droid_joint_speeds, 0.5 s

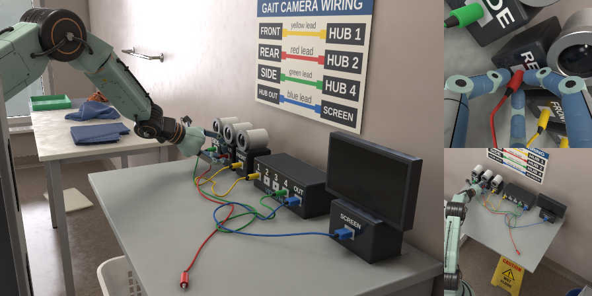R joints -26 47 84 60 -29 16, 722 249 47, 86 -2 -51, 22 -88 42, 20, tips 0 -19 146, 14 8 145, -17 10 147. Torso joints 287. Base. Camera 166 -791 427, 45 84 -29, 88 -47 0

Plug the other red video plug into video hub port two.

[-0.01, -0.05, 0.04, 0.05, 0.00, -0.03, 0.84, 0.000, 0.000, 0.000, 0.003, 0.003, 0.002, 0.000, 0.000, 0.000, 0.000, 0.000, 0.000, 0.000]
